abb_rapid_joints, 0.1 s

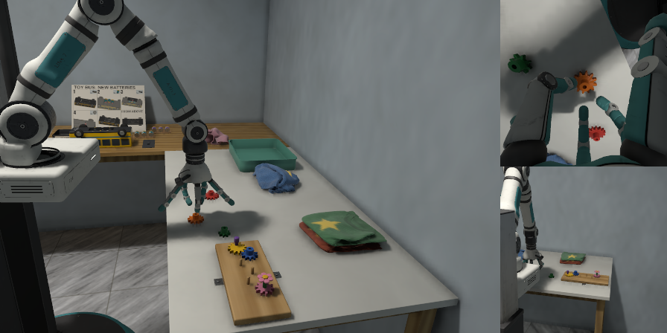R joints -14 29 122 0 28 -85, 483 107 60, 0 0 -100, -16 99 0, 44, tips 0 -30 146, 112 -37 130, 18 25 147, -18 24 146, -112 -36 130. Torso joints 652. Camera 536 -949 589, 11 93 -35, 99 -10 4
MoveAbsJ [-14.2,29.1,122.2,-0.3,28.4,-85.0], vmax, fine, tool0;
g_MoveTo 44.4;
Set_thumb [0.0,-30.1,146.4];
Set_index [111.8,-36.6,130.1];
Set_middle [17.9,24.6,146.5];
Set_ring [-17.6,24.4,146.5];
Set_little [-111.6,-36.0,130.4];
Set_torso [652.1];

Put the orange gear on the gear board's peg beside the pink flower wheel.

MoveAbsJ [-14.2,29.8,121.8,0.1,28.4,-85.4], vmax, fine, tool0;
g_MoveTo 44.2;
Set_thumb [0.0,-30.5,146.3];
Set_index [113.7,-37.2,128.1];
Set_middle [18.6,25.3,147.2];
Set_ring [-18.1,24.3,146.4];
Set_little [-113.4,-36.6,128.6];
